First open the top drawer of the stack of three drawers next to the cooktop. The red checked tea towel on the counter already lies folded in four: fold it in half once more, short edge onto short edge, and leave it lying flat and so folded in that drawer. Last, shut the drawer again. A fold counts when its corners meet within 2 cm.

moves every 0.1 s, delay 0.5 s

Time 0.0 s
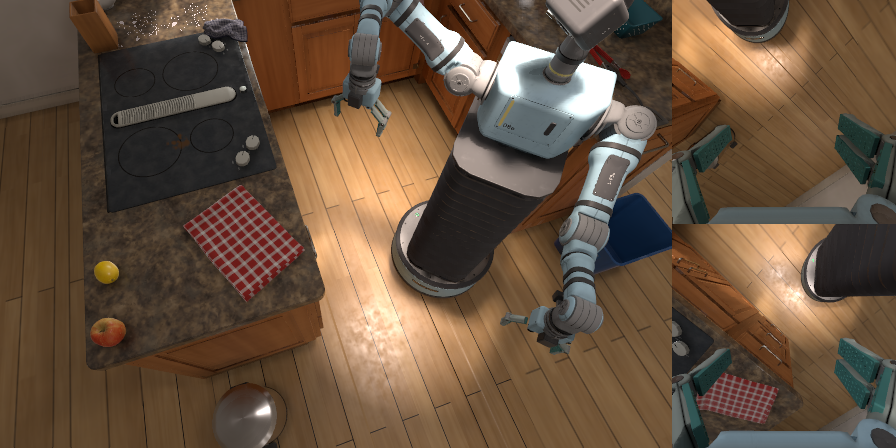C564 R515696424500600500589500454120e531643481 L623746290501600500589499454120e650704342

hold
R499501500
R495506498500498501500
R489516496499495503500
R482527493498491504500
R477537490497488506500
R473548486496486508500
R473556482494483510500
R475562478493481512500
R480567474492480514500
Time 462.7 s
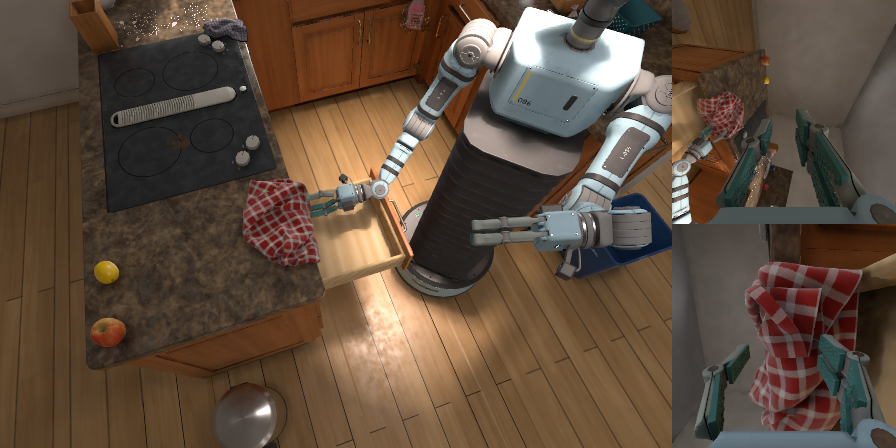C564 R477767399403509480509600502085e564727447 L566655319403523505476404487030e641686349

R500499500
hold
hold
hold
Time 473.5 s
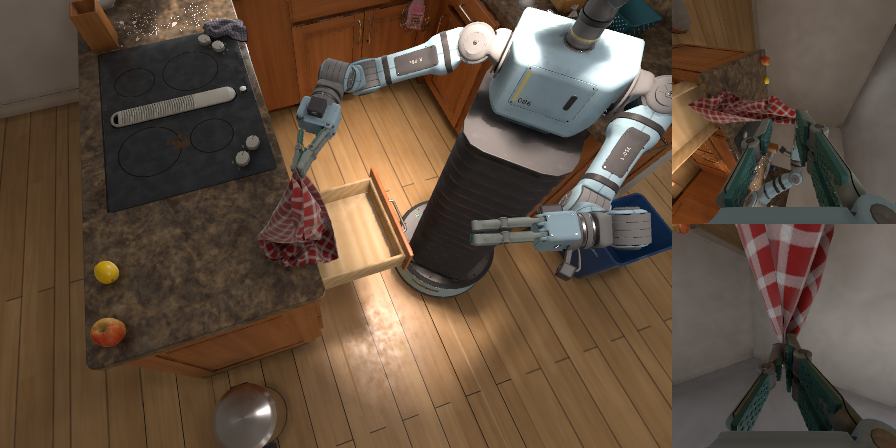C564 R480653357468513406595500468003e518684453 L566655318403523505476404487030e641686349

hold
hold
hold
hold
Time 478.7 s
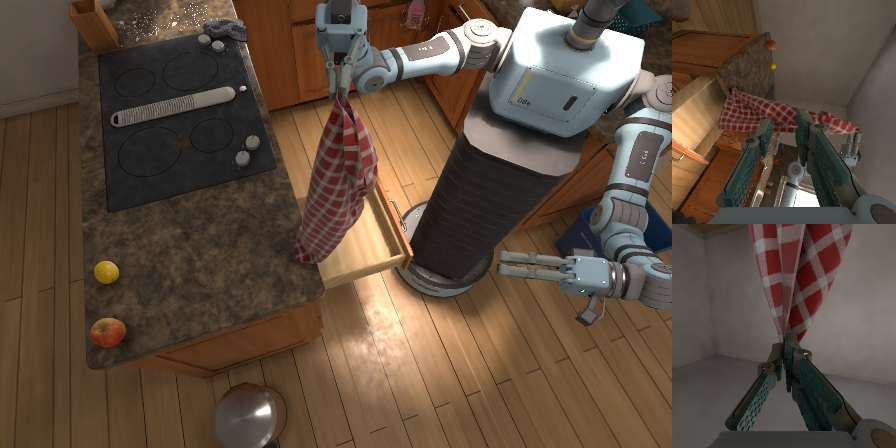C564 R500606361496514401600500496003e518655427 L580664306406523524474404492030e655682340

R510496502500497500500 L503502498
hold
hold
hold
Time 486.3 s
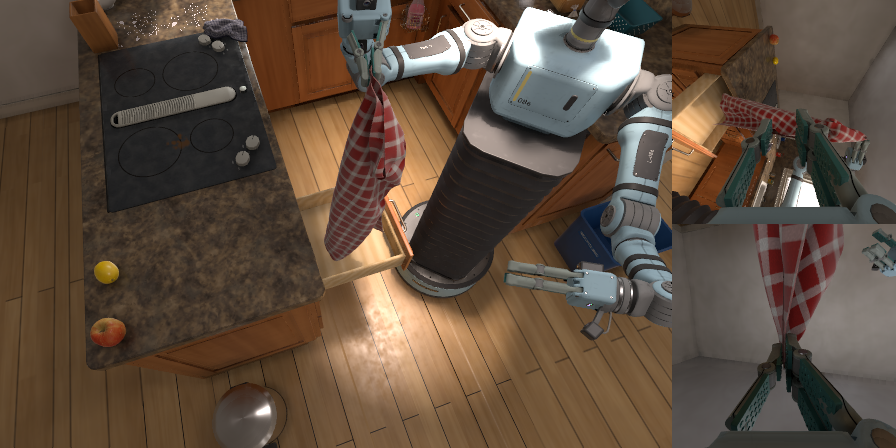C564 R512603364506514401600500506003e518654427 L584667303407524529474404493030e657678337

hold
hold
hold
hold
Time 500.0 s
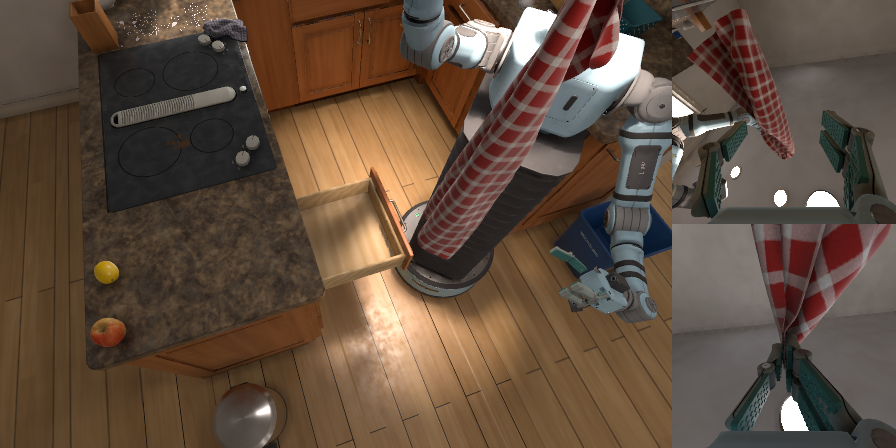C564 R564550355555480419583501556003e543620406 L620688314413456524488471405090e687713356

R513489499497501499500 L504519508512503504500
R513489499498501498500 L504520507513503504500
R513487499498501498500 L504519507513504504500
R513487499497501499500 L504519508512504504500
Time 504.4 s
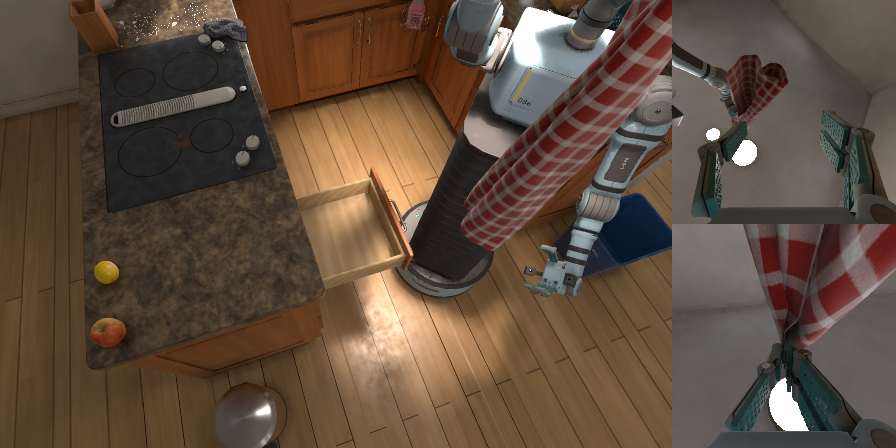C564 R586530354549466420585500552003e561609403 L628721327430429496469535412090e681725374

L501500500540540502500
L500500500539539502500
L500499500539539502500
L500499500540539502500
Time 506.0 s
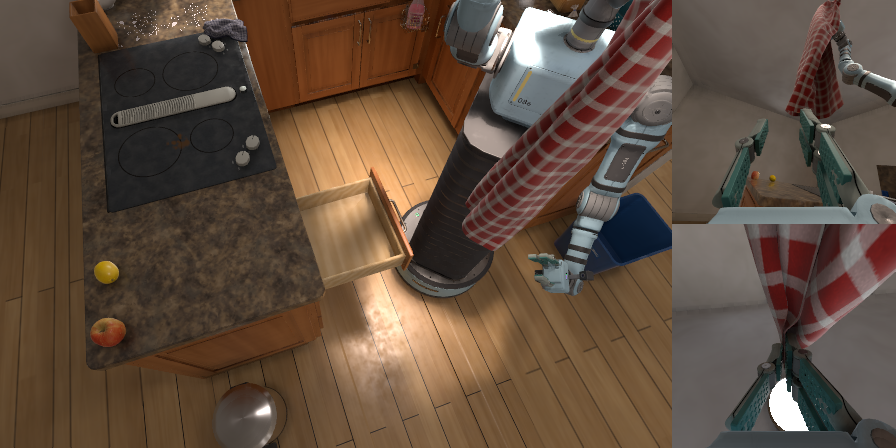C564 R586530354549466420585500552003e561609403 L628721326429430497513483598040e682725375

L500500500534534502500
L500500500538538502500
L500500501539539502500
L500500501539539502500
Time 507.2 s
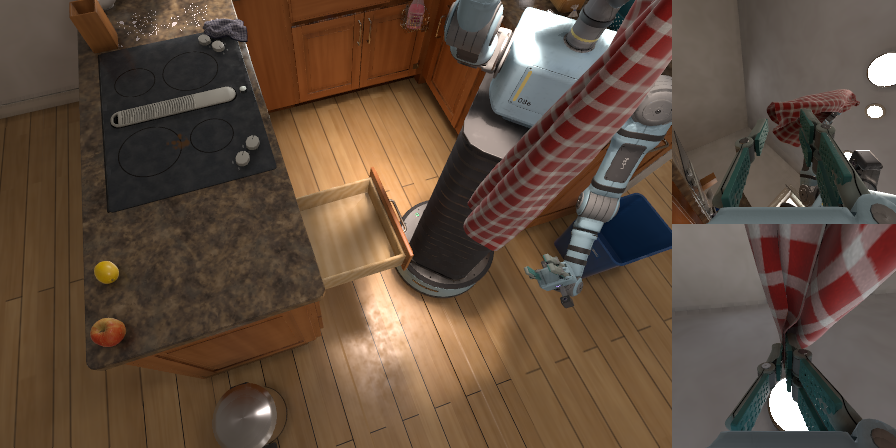C564 R586530354549466420585500552003e561609403 L627721326430429497570430512040e681725374

L482492506500503503500
L478490508500504503500
L477491508500504502500
L478492508501504502500
L479492508501504503500
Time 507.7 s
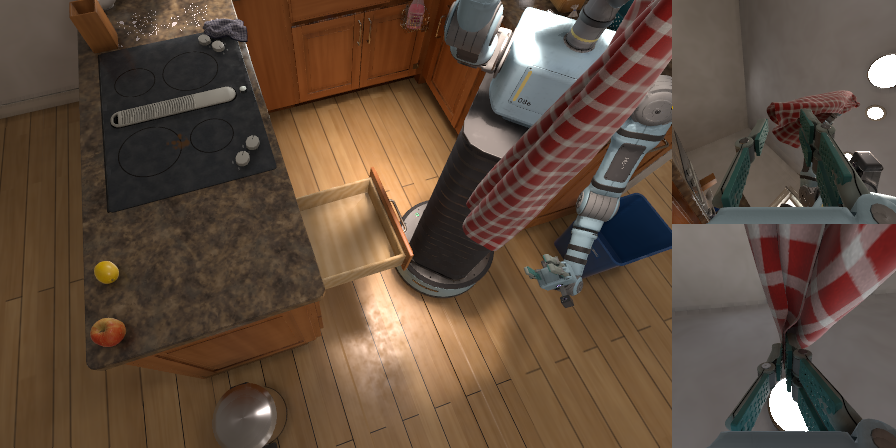C564 R586530354549466420585500552003e561609403 L627721326429429496570430512040e682725375

L479492509500504503500
L480491509500504503500
L479491509501504502500
L479492509501504502500
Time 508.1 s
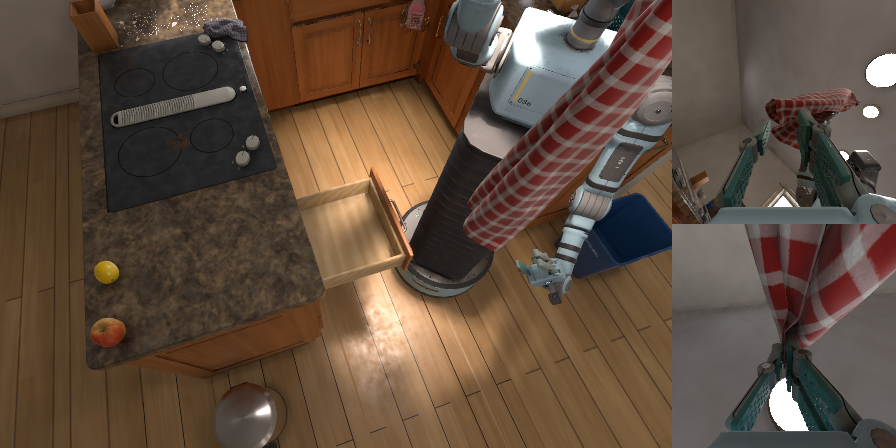C564 R586530354549466420585500552003e561609403 L619718329432426500573432508034e676725376

L480491508500504502500
L481490507500504502500
L484490506500504502500
L488491504501504502500
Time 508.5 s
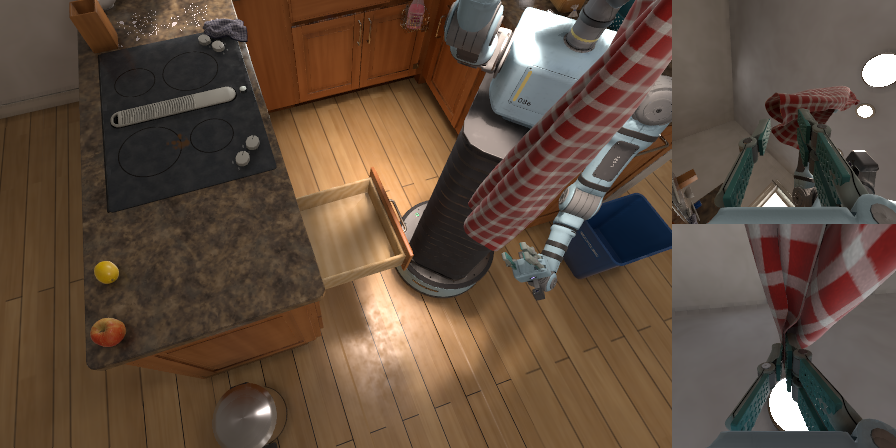C564 R587530354549466420585500552003e561609403 L610714332436423503577436504034e669725376

L490491503501504502500
L490491503501504502500
L490491503500504501500
L491492503500504501500
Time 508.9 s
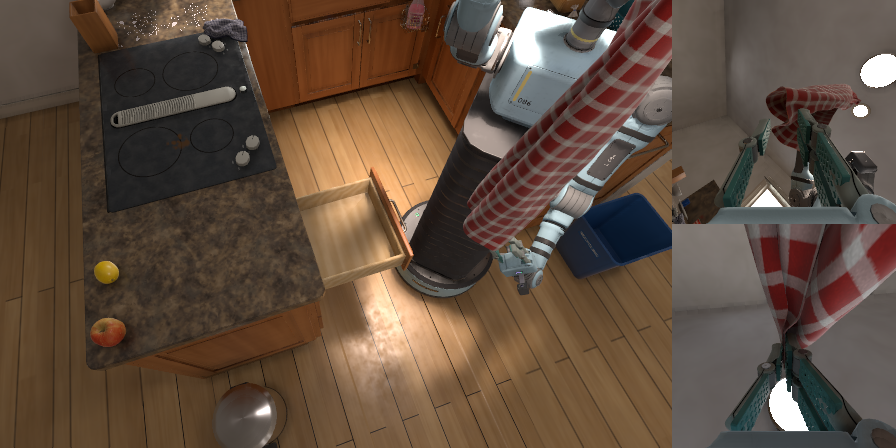C564 R586530354549466420585500552003e561609403 L601710336439421506579439498034e662723377

L494495503
L498498501
hold
hold
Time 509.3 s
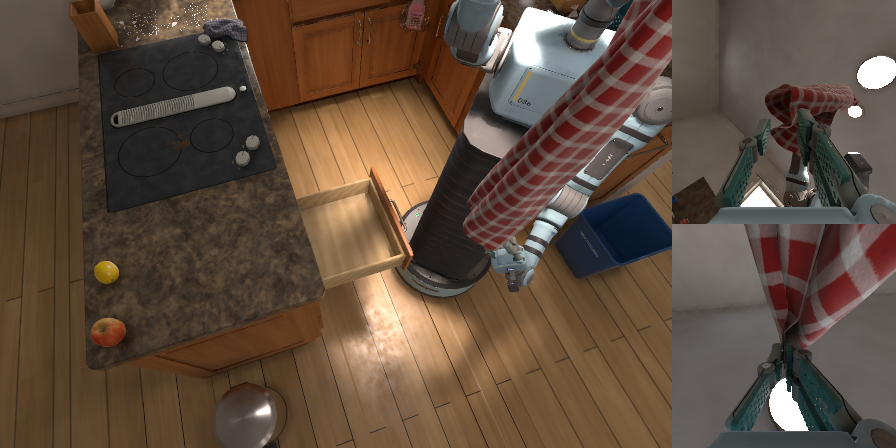C564 R586530354549466420585500552003e561609403 L596706337443419508581442493034e658722376

hold
L501496499
L502492498
L502491499
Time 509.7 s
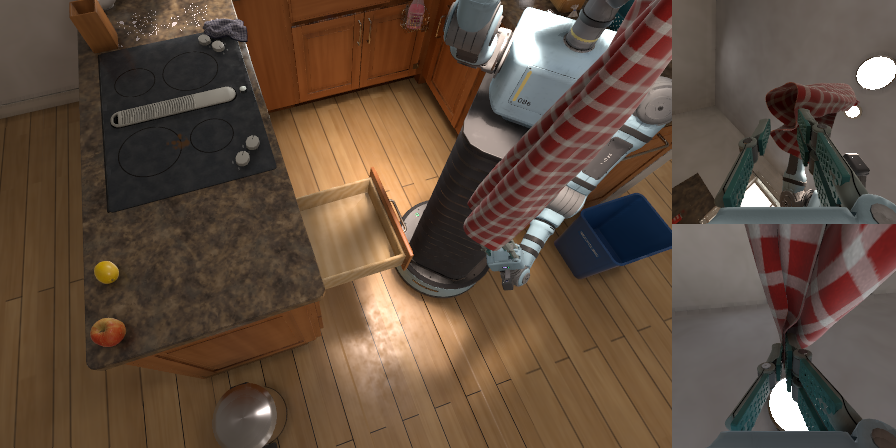C564 R586530354549466420585500552003e561609403 L593704338444418510581443490034e656721376

L502491500
L501490499
L501490499
L501490500
L500490500
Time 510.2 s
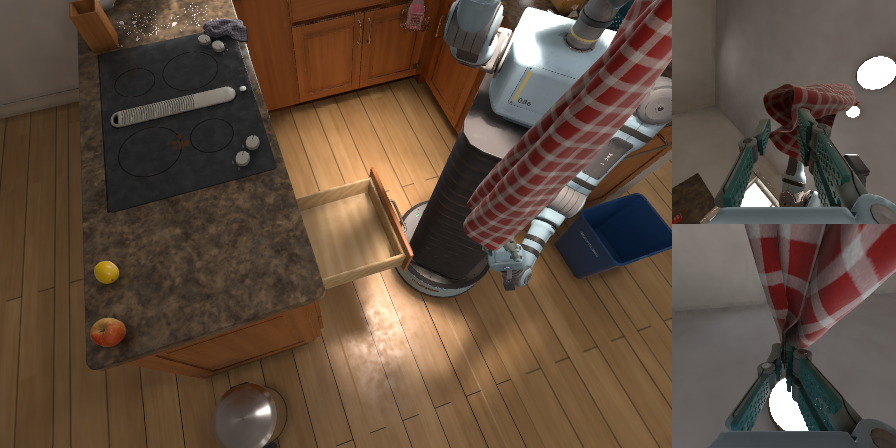C564 R586530354549466420585500552003e561609403 L594702338443418510581443490034e656721377

L500490501
L500490501
L501490501
L501491501
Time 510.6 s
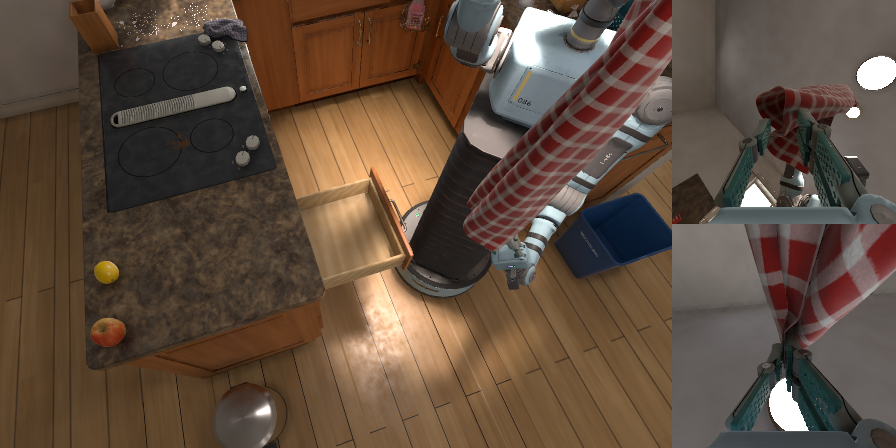C564 R586530354549466420585500552003e561609403 L594698337443418510581442490034e658723379

hold
hold
hold
L498497500
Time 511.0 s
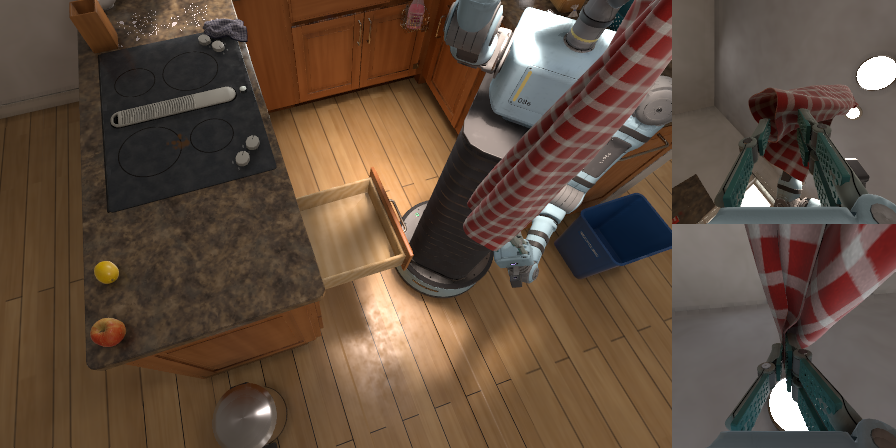C564 R586530354549466420585500552003e561609403 L594694337443418510581442490034e658723381

L497496500
L496495500
L496496501
L498497501
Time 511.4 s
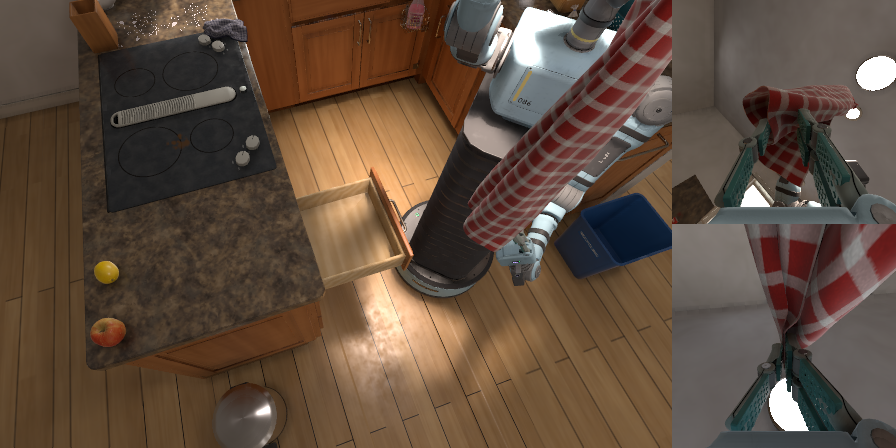C564 R586530354549466420585500552003e561609403 L594692338443418510581443490034e658724382

hold
hold
hold
L500500500500500500490
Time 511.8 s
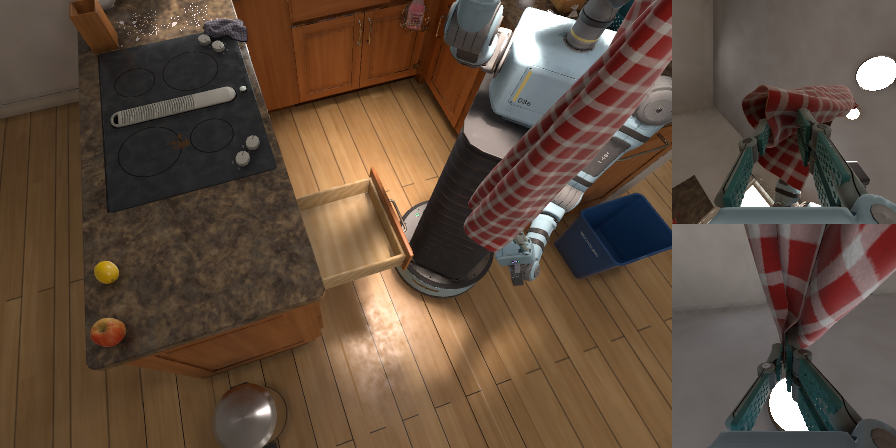C564 R586530354549466420585500552003e561609403 L593690337444418510581443490034e657724382

L500500500500500500490
L500500500500500500490
L500500500500500500490
L500500500500500500490
L500500500500500500492
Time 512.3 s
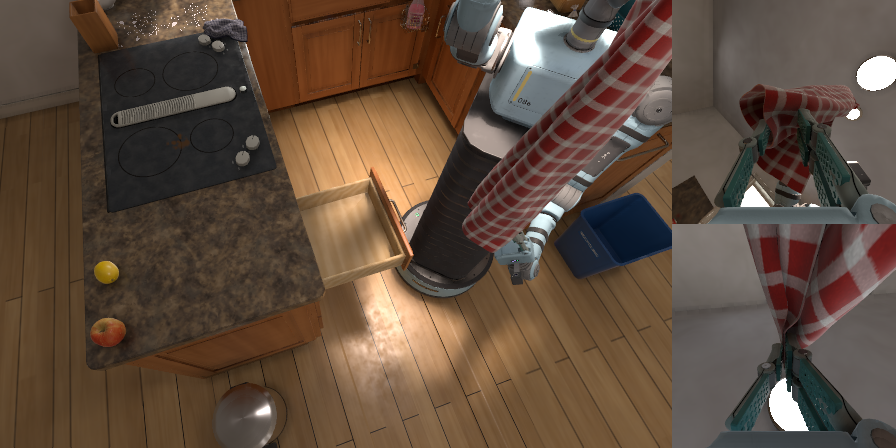C564 R586530354549466420585500552003e561609403 L592690338444418510581443490034e657724382

L500500500500500500494
hold
L500499501500500500495
hold
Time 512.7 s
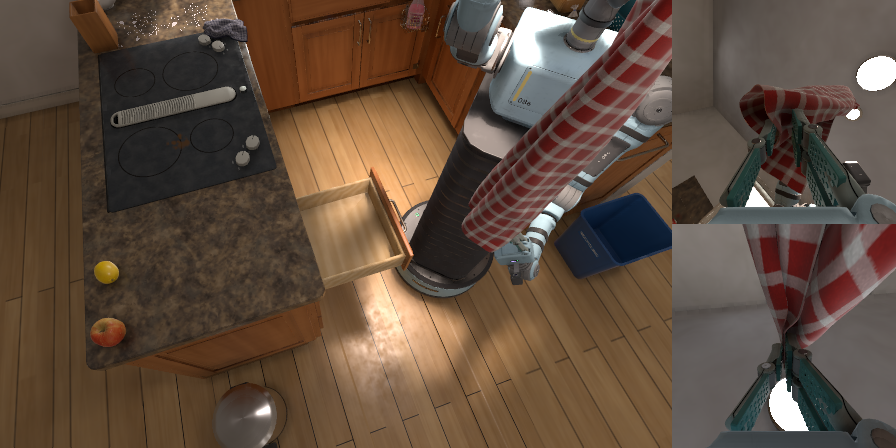C564 R586530354549466420585500552003e561609403 L592690338444418510581443490015e657723382

hold
hold
L501500500
hold
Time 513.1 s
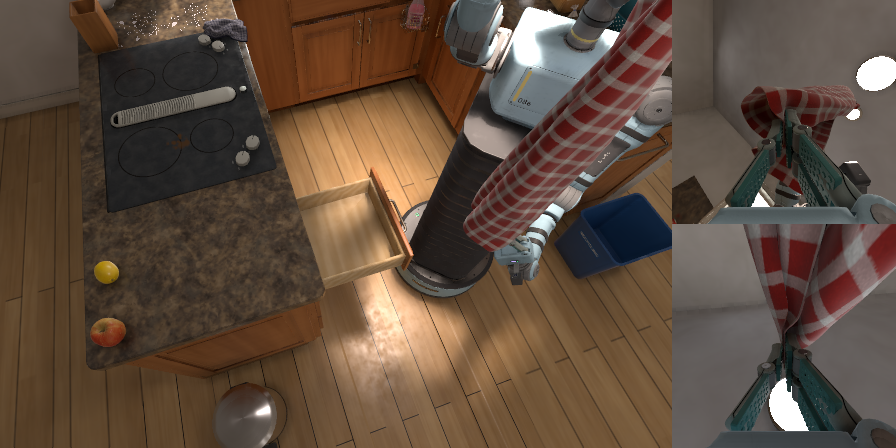C564 R586530354549466420585500552003e561609403 L592690337444418510581443490003e657723382

hold
L500500500
hold
hold
hold
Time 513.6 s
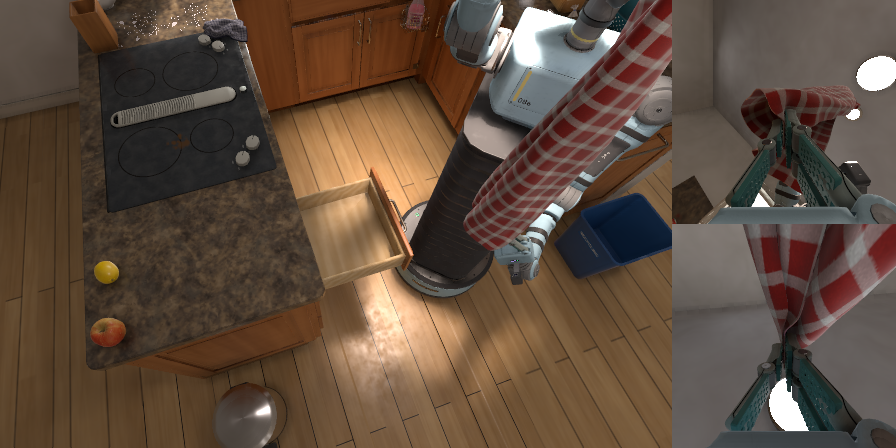C564 R586530354549466420585500552003e561609403 L592690338444418510581443490002e657723382

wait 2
R498501500 L500499500
R488508503501500501500 L501495499496497499500
R476516506502499502500 L502490498492494498500
R469521508503498503500 L503487497489491497500
R467522508504498503500 L503486497489490496500
R467522508504498502500 L503485497488490496500
R467522507504498502500 L504484497488490497500
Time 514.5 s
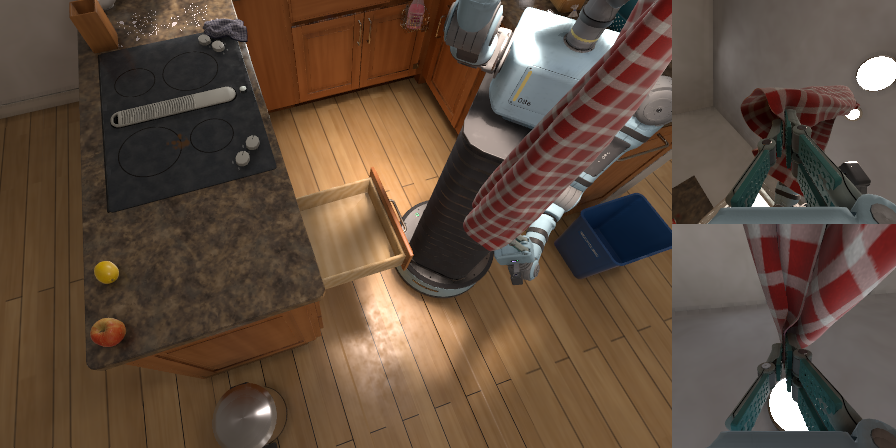C564 R586530354549466420585500552003e561609403 L592690338444418510581443490002e657723382

R467523507504498503500 L504484496488489497500
R466524507504499503500 L504485497488489496500
R466524507504499503500 L503486497488490496500
R466523508504498503500 L503486496487490497500
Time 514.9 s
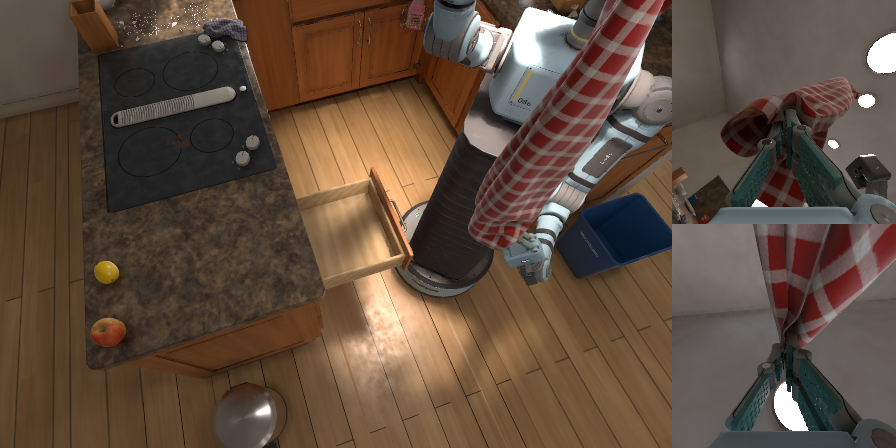C564 R575538357551470419585501553003e551615404 L594685336438423515578438508002e660724380

R465523507504498502500 L504486496488490497500
R465523507504499502500 L505485496488489496500
R468523508504499502500 L504485497488489496500
R470524508504499503500 L503483497487490497500
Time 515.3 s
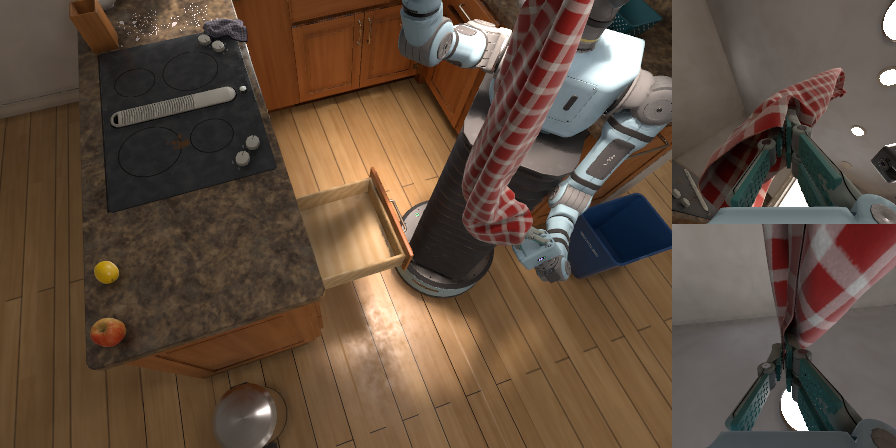C564 R560548360553475419584500555003e541620408 L595678335431430518572437531002e663724378

R471527507505499504500 L503479496486493496500
R473529505506499504500 L502475495486497494500
R474532503506499504500 L501471495485498493500
R476532501506499504500 L500470496485498494500
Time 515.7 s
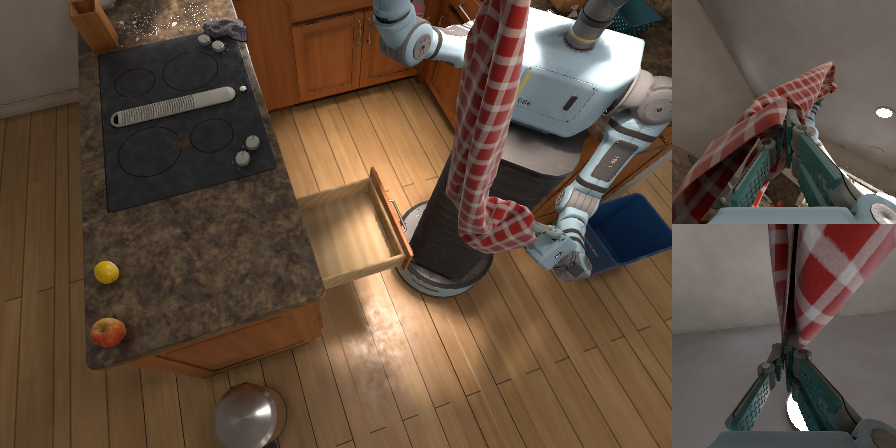C564 R545558363556481419582500557003e533625414 L596672333424438520561441552002e667723374

R477533502506500504500 L500470496486498494500
R477535503506500504500 L499470497485498493500
R478535504506499505500 L498472498485498493500
R478534504507499505500 L498472497486498494500
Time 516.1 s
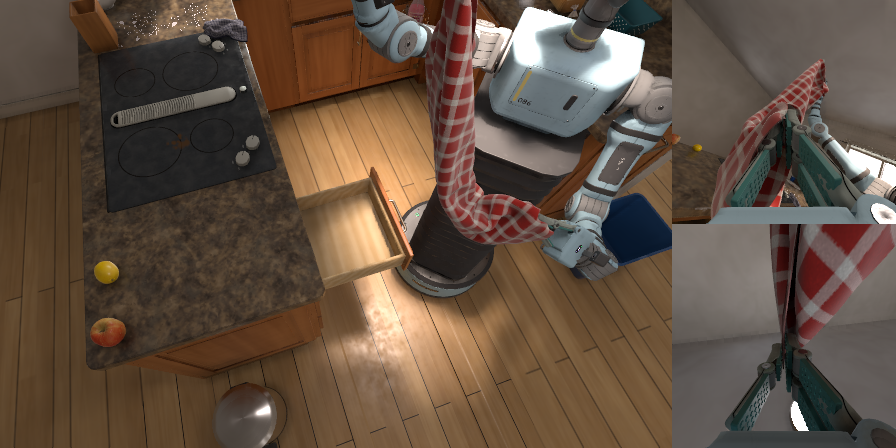C564 R532569366558489419581500558003e528627420 L598663331418448524552449569002e670720366

R478534503507500504500 L500472496485498494500
R479534502507500504500 L501473496485498493500
R484534501506500505500 L499474496486498493500
R490533501506500505500 L498475498487498494500
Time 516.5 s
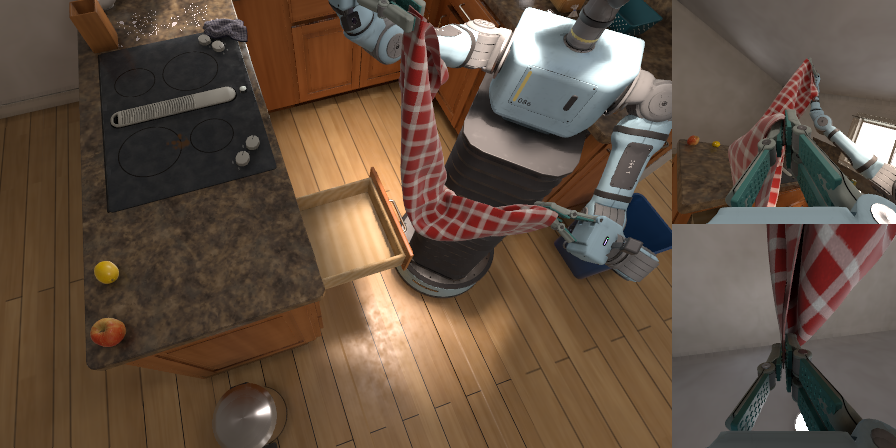C564 R522583367559498419581500559003e525631423 L597650329412464532545461580002e669710353

R495531499505500504500 L496478499490498495500
R499529498504499503500 L495480500493499495500
R502528498504498503500 L495481501496500495500
R505527497504498502500 L495481501498500495500
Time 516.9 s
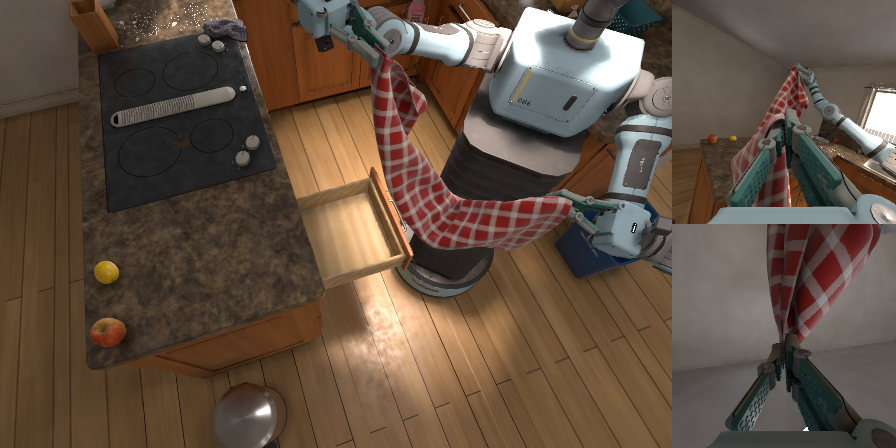C564 R512598368560508421580500561003e523630427 L597638328409480536540476588002e667696343

R508528497503498502500 L494480501498500495500
R509527497503498502500 L493481501498500495500
R508527498503498502500 L493481502497499495500
R507526498503498502500 L493481502497499495500
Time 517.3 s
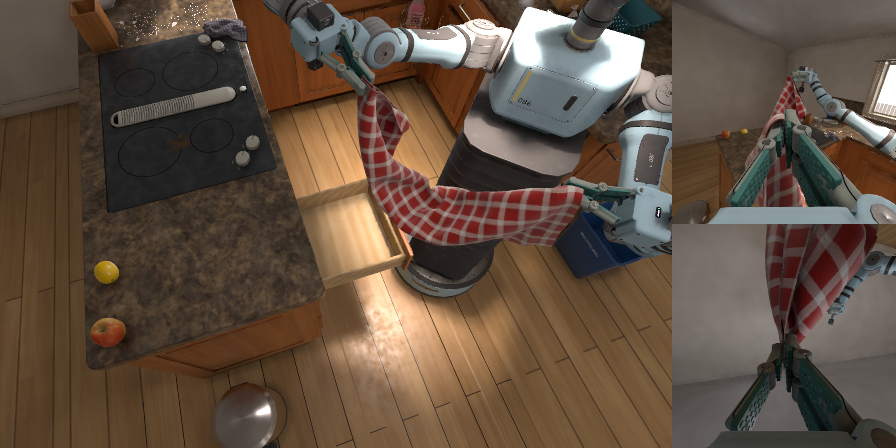C564 R509612368559517421580500560003e520639427 L595629327407494537538486592002e662682337

R508526498503498502500 L493481503498500494500
R509526497504498502500 L494482502498500494500
R508526497504499503500 L494481501498500495500
R508526497503499502500 L494480501498500495500
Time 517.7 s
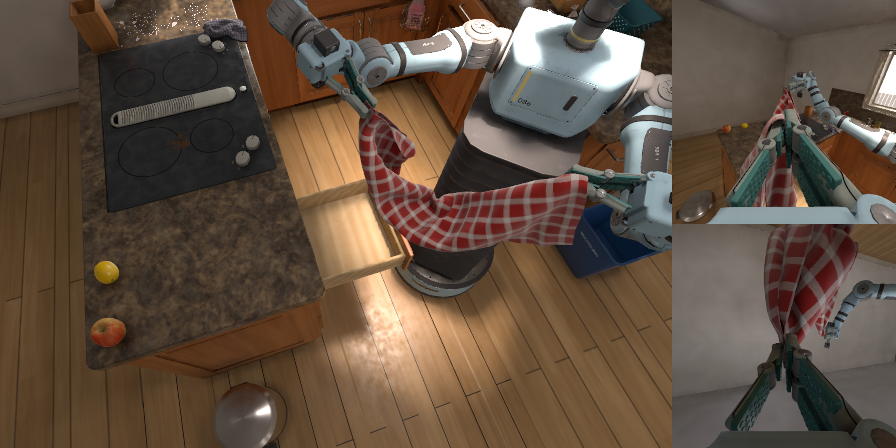C564 R511623366560523423579500561003e518651426 L592621327408503539538486591002e658671335

R508526497503499502500 L493480501498499495500
R507523497503498502500 L493483502497499496500
R504513498 L496489502498499498500
R502504499
